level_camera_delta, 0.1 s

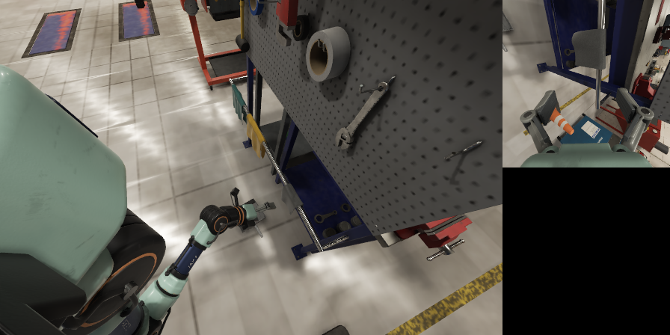R 55 680 189, 71 65 27, 60 -76 24, 96. Base. Head 113 60. Camera 1559, 0 87 50, 100 0 0

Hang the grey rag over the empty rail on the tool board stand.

done
